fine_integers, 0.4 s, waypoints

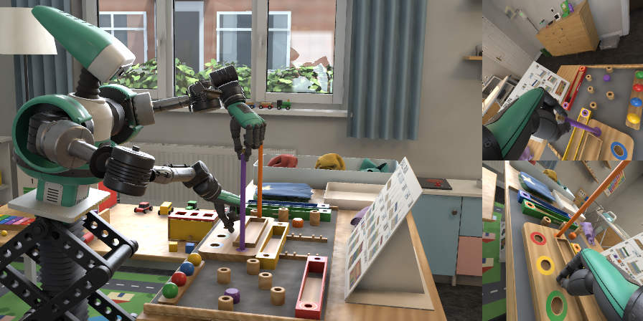R 465 44 43, 11 10 -99, 70 70 14, 0, tips 8 46 123, 18 48 125, 7 43 74, -10 41 66, -22 39 60. L 523 -97 286, -1 0 -100, -77 64 0, 2, tips 14 -33 125, 16 -57 126, 6 -45 69, -10 -42 62, -22 -40 56. Base. Camera 731 -1541 549, -14 97 -19, 99 15 1
46548,4437,4271,11701,28422,2024,0,787,4623,12253,1762,4807,12466,661,4329,7381,-983,4053,6560,-2154,3886,5966,52306,-9744,28571,13247,-28438,-53,230,1422,-3338,12471,1626,-5678,12591,641,-4459,6949,-983,-4167,6210,-2161,-4030,5646,0,0,0

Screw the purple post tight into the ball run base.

46582,4342,3819,11740,28443,1960,0,1491,4239,12452,1703,5064,12521,662,4334,7327,-983,4053,6566,-2142,3887,5978,52428,-9689,28455,13246,-28431,-73,0,1322,-4938,12071,2075,-4164,12110,635,-4457,6868,-984,-4165,6210,-2143,-4032,5659,-17,2,1
